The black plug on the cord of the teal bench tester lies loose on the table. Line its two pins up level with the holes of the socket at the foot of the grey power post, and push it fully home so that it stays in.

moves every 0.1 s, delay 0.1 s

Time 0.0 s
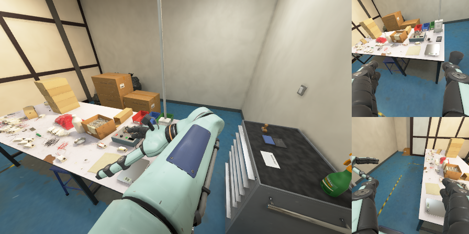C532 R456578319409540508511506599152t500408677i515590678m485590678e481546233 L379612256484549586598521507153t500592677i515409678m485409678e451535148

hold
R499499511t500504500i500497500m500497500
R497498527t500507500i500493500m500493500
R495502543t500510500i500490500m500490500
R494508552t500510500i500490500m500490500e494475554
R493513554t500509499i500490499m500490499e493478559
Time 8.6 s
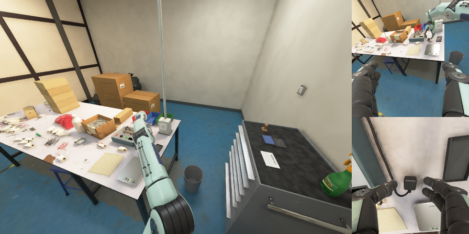C532 R420703450491598485585500447061t500457676i515541678m485541678e454618378 L379612256484549586598521507153t500592677i515409678m485409678e451535148

R499507499t500505500i500495500m500495500
R499504499t500505500i500495500m500495500
Rt500505500i500495500m500495500
R500500500t500505500i500495500m500495500
Rt500505500i500495500m500495500
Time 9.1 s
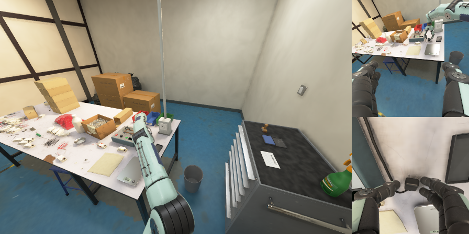C532 R419706450491598485585500447047t500464676i515534678m485534678e453619378 L379612256484549586598521507153t500592677i515409678m485409678e451535148

Rt500505500i500495500m500495500
Rt500505500i500495500m500495500
Rt500504500i500495500m500496500
Rt500504500i500495500m500496500
Rt500499500i500501500m500496500
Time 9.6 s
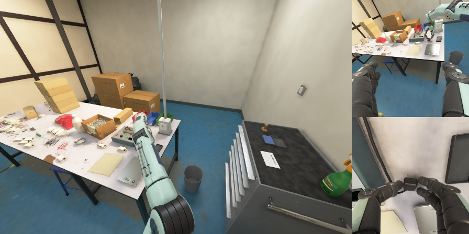C532 R419706450491598485585500447034t500471677i515528678m485527678e453619378 L379612256484549586598521507153t500592677i515409678m485409678e451535148

R500499500t500499500m500496500
R500492500502499499500t500505499i500496499
R501485500505499497500t500517495i500487497m500491497
R503477501509498495500t500526490i500479494m500483494
R507475503513497493500t500526489i500479492m500481492
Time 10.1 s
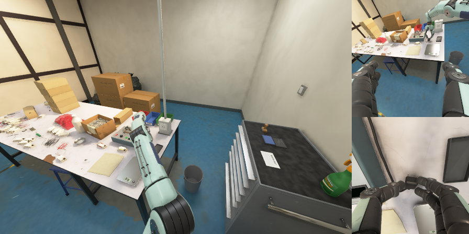C532 R420702450493599490585500448018t500480674i515521677m485519677e451614376 L379612256484549586598521507153t500592677i515409678m485409678e451535148

R512476505516497492500t500517492i500484494m500484494
R515479507517497491500t500509497i500490497m500490497
R518482509518497490500t500485509i500510506m500510506
R520485511518496490500t500488509i500507506m500507506
R521489512518496490500t500491507i500504504m500504504
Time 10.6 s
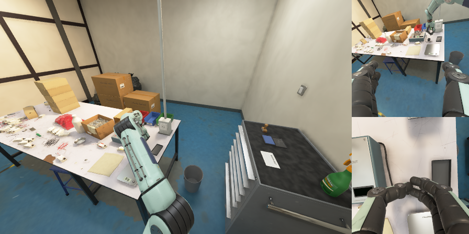C532 R427691455507598519588503453000t500490672i515511675m485510675e443591363 L379612256484549586598521507153t500592677i515409678m485409678e451535148

R521492512518497490500t500500503i500499502m500499502
R521494513518497490500t500503501i500496501m500496501
R522496514518497490500t500505500i500496500m500495500
R523498514518497490500t500505500i500495500m500495500
R522499515518497490500t500511495i500491496m500491496
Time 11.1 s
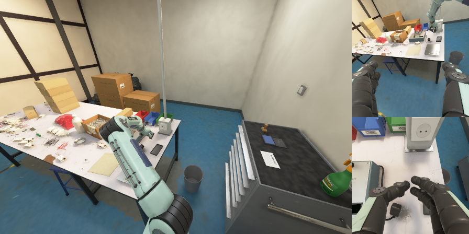C532 R441687463521583552592501460000t500490677i515509678m485508678e432585350 L378612256484549586598521507153t500592677i515409678m485409678e451535148

R522500515518496490500t500520490i500484493m500484493
R522502516518496490500t500525485i500480489m500480489
R522503517519497490500t500523487i500482491m500481491
R520504517519497490500m500482491
R519505517518497490500
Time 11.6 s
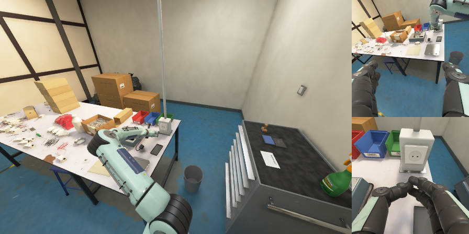C532 R451687472529560574594498465000t500496674i515504676m485504676e422597345 L378612256484549586598521507153t500592677i515409678m485409678e451535148

R518506517517497491500
R515506516516496491500
R511506514516497492500e489570489
R508506512515497492500e495572490
R507505511514497493500
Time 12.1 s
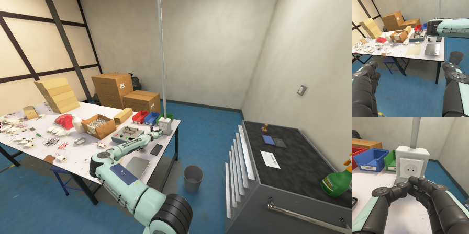C532 R459688480531533589595494469000t500496674i515504676m485504676e412628341 L379612256484549586598521507153t500592677i515409678m485409678e451535148

R504506508510498495500
R502503503505499497500
R500502500
hold
hold
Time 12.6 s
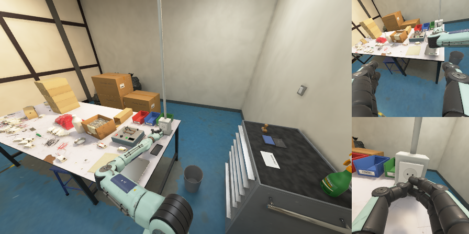C532 R461690483530521593595491471000t500496674i515504676m485504676e413649338 L379612256484549586598521507153t500592677i515409678m485409678e451535148

R496494491497500503500t500518489i500486493m500485492
R492489482493500506500t500499497i500503499m500503498
R488486479491499508500t500477502i500526502m500525502
R489490481491499509500t500461503i500533502m500532502
R489491483490500509500
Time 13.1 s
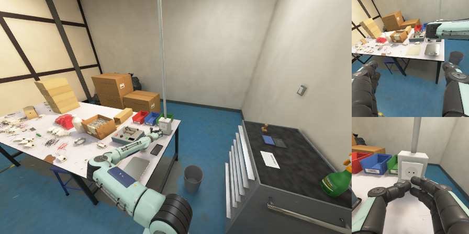C532 R457686476527531591596497472010t500484675i515517677m485516677e410630338 L378612256484549586598521507153t500592677i515409678m485409678e451535148

R488492483489500509500t500479500i500520500m500521500
R488491483489499510500t500492500i500511500m500512500
R488492483489499511500
R487492483488499511500
R485492482487499511500
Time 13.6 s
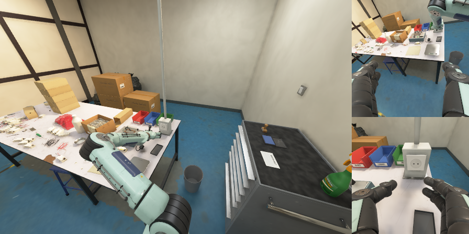C532 R451682466519552583596509473065t500455677i515543678m485543678e418596339 L378612256484549586598521507153t500592677i515409678m485409678e450535148

R484491481487499512500
R483492480486499512500
R481493479486499513500
R480494479486499513500
R479494478486499513500
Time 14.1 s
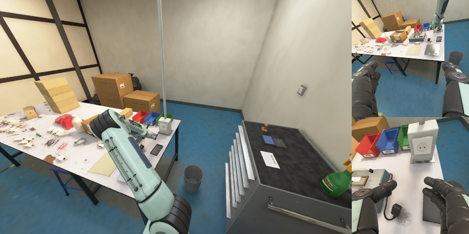C532 R441679455504572569593523471066t500455677i515543678m485543678e437570342 L378612256484549586598521507153t500592677i515409678m485409678e450535148

R477494477486499512500
R474495475486499512500
R472496474487499512500e535484507
R472497475488499511500e528489505
R474498477490499509500e518493503
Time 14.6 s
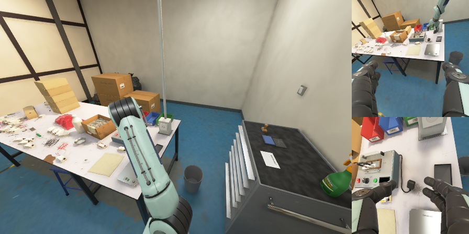C532 R427676442486585550587534465066t500455677i515543678m485543678e455557344 L379612256484549586598521507153t500592677i515409678m485409678e451535148

R477499480493499506500e510495501
R483499485495500504500
R491500492
hold
hold
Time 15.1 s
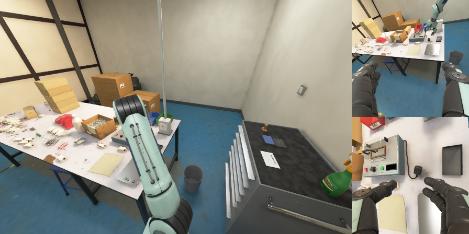C532 R418676433479588542584538462066t500455677i515543678m485543678e460555344 L379612256484549586598521507153t500592677i515409678m485409678e451535148

hold
R498512506498502497500
R496524513497504494500
R495532517496507491500
R496531517495509489500e455541506
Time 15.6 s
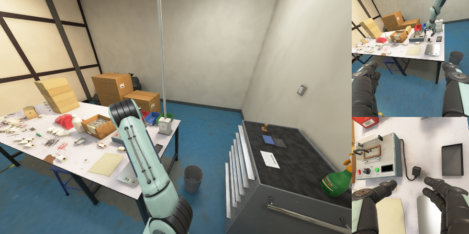C532 R417683437486591540585532458066t500455677i515543678m485543678e454560346 L379612256484549586598521507153t500592677i515409678m485409678e451535148

R497528514495509487500e455546505
R499527514495510486500e460549505
R498526512495509488500e468549507
R500524510496508489500e476547508
R502520507497506491500
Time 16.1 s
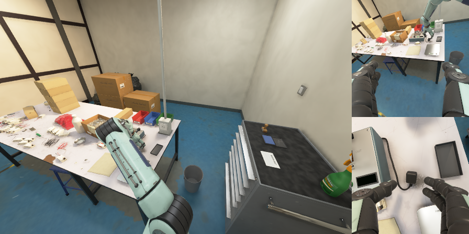C532 R416698444513594530581508442066t500455677i515543678m485543678e433584349 L379612256484549586598521507153t500592677i515409678m485409678e451535148

R502516505498505494500
R502509504499503497500
R501503502
R500500500
hold
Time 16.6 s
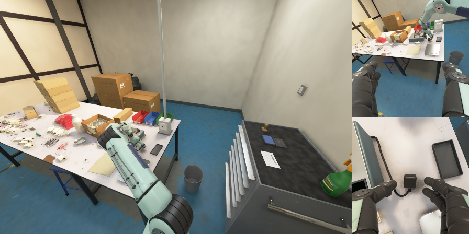C532 R417703446522594527577500437066t500455677i515543678m485543678e428597353 L379611256484549586598521507153t500592677i515409678m485409678e451535148

Rt500502500i500499500m500499500
R501503501t500505500i500495500m500495500
R502507502t500505500
R502509503t500505500i500495500m500495500
R502508503t500505500i500495500m500495500
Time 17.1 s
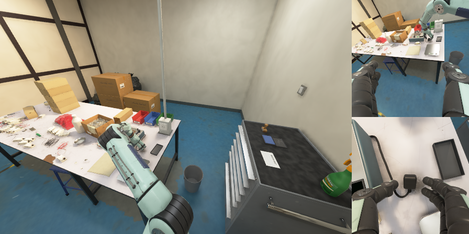C532 R418705446522594527577500437058t500459677i515539678m485539678e428598353 L379611256484549586598521507153t500592677i515409678m485409678e451535148

R502506502t500505500i500495500m500495500
R501504501t500506500i500495500m500495500
R500503501t500506500i500495500m500495500
Rt500506500i500495500m500495500
Rt500506500i500495500m500495500
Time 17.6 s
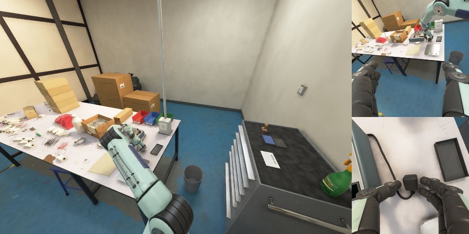C532 R418708447522594527577500437043t500467677i515532678m485532678e428600354 L379611256484549586598521507153t500592677i515409678m485409678e451535148

Rt500506500i500495500m500495500
Rt500506500i500495500m500495500
Rt500506500i500501500m500495500
Rt500501499i500501500m500495500
Rm500494500
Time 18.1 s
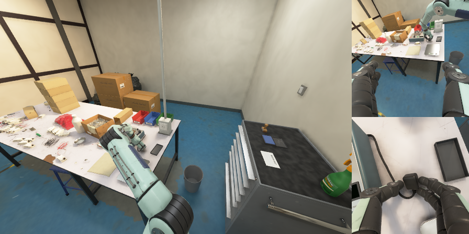C532 R418708447522594527577500437033t500473678i515530679m485526678e428600354 L379611256484549586598521507153t500592677i515409678m485409678e451535148

Ri500496499m500501499
Rt500496499i500500499m500507499
Rt500492500i500504500m500512499
R500499500t500488500i500509500m500512500
Rt500489500i500511500m500511500
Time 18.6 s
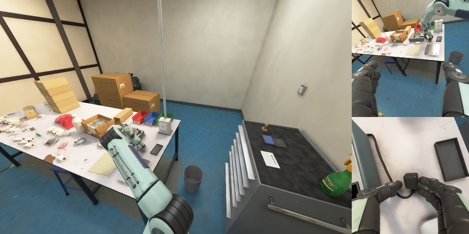C532 R418708447522594527577500437042t500467676i515531678m485532678e428600354 L379611256484549586598521507153t500592677i515409678m485409678e451535148

Rt500487500i500511500m500510500
Rt500490500i500507500
Rt500492500
hold
hold
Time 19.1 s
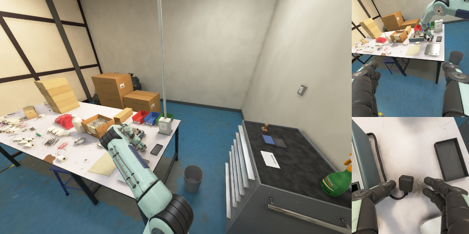C532 R418707447522594527577500437069t500452676i515543678m485543678e428600354 L379611256484549586598521507153t500592677i515409678m485409678e451535148

Rt500499500
Rt500500501
Rt500501500
Rt500502500
R499494498t500502500
R497488496t500502500
R496485496t500502500
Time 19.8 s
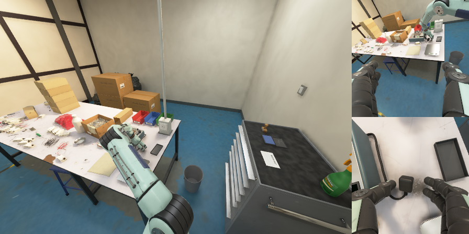C532 R418707447522594527577500437068t500453676i515543678m485543678e428599354 L379611256484549586598521507153t500592677i515409678m485409678e451535148

R497488496
R499493498
hold
hold
R500500500
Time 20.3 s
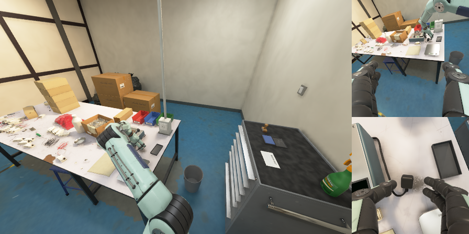C532 R417702446522594527577500437066t500455677i515543678m485543678e428596352 L379611256484549586598521507153t500592677i515409678m485409678e451535148

Rt500501500i500499500m500499500
R496500501501501499500t500505500i500495500m500496500
R491501502502503498500t500508500i500492500m500492500
R492503502502503498500t500510500i500495500m500490500
R498504502t500505500i500495500m500496500
R502505502t500504500i500495500m500496500
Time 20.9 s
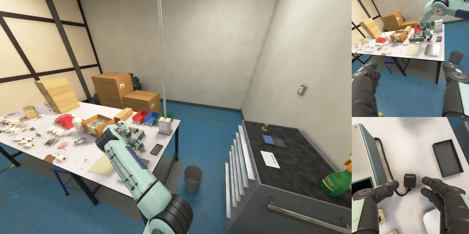C532 R415702446525593528575500434052t500462677i515537678m485537678e426600351 L379611256484549586598521507153t500592677i515409678m485409678e451535148

R502507502t500506499i500494499m500496500
R502509502t500501500i500499500m500500501
R502508503t500502500i500498500m500499500
R502506502t500499500i500500501
R502505502t500499500
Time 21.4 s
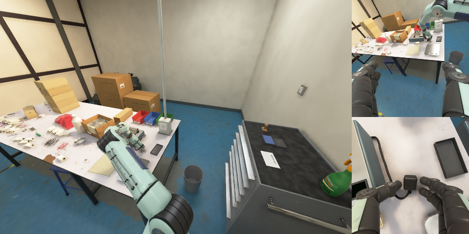C532 R416706447525593528575500434043t500467676i515533678m485533678e426603353 L379611256484549586598521507153t500592677i515409678m485409678e451535148

hold
hold
hold
R499501500t500502500i500496499m500497500
Rt500504500i500494499m500496500
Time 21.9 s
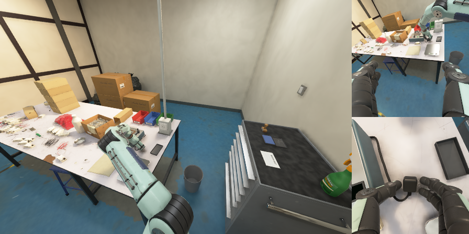C532 R416707448525593528575500434043t500467676i515532679m485532678e426603353 L378611256484549586598521507153t500592677i515409678m485409678e451535148

R500501500t500504500m500496500
Rt500504500i500495500m500496500
Rt500504500i500496500m500496500
Rt500499500i500501500m500496500
Rt500504499i500496499m500497499
R500501500t500515495i500488497m500490497
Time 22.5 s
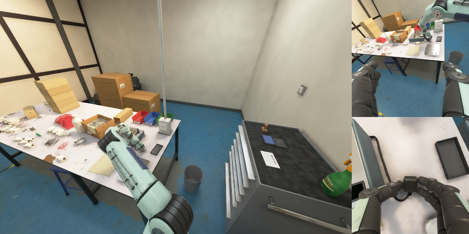C532 R416707448525593528575500434033t500471677i515527678m485527678e426603353 L378611256484549586598521507153t500592677i515409678m485409678e451535148

Rt500526490i500480493m500482494
R500500500t500527489i500479493m500480493
R500498500t500527489i500478492m500479493
R502489501502499499500
R504478502505498497500
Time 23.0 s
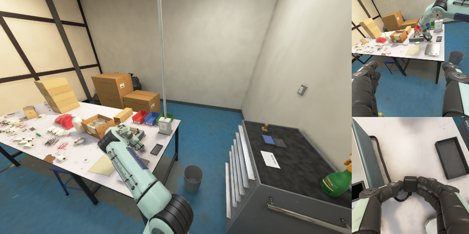C532 R416707448525593528575500434030t500474676i515526678m485526678e426604353 L379611256484549586598521507153t500592677i515409678m485409678e451535148

R510470505509497495500
R517469508512495493500
R524474513514495492500
R528480517515495491500
R531486519516494491500
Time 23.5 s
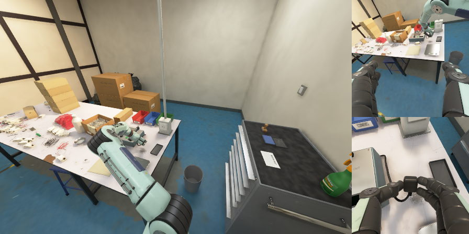C532 R423694452530584545580504440030t500474676i515526678m485526678e422595344 L379611256484549586598521507153t500592677i515409678m485409678e451535148

R532490520516494491500e480517480
R533494520516494490500e477531482
R533497522517494490500e478541485
R533500523517494490500e481550489
R533501524517494491500e485558494
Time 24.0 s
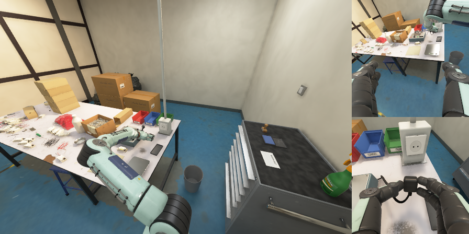C532 R440689464536562570587506451030t500474676i515526678m485526678e413605336 L379612256484549586598521507153t500592677i515409678m485409678e451535148

R532504525517494491500
R531505525517494491500
R526507523516494491500
R521507520516495491500
R514506516514495492500e511571497
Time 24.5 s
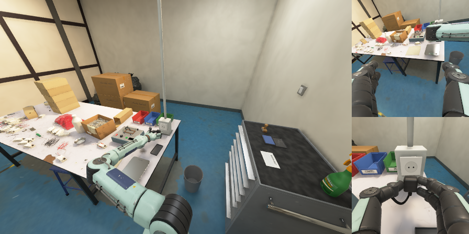C532 R456689478535533588592504462030t500474676i515526678m485526678e410636336 L379612256484549586598521507153t500592677i515409678m485409678e451535148

R508506513511496494500
R505503509508497496500
R503504503
hold
hold
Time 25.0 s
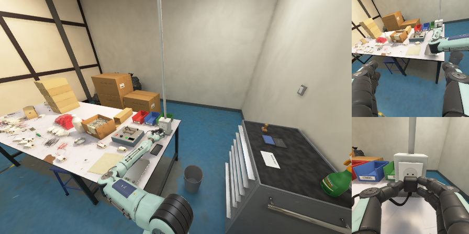C532 R460691483531516594595501468029t500474676i515526678m485526678e415660335 L379612256484549586598521507153t500592677i515409678m485409678e451535148

R502500506501501500500
R504500512
R505500514
R505500512501500500500
R504500510
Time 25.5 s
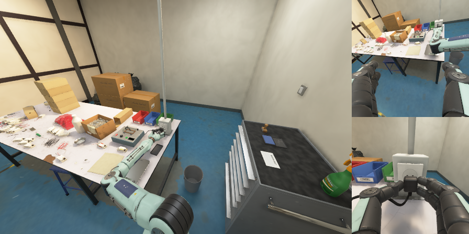C532 R462691487532515594595501467029t500474676i515526678m485526678e417663338 L379612256484549586598521507153t500592677i515409678m485409678e451535148

R503501508
R502499507
R502499506
R502499507
R503500508
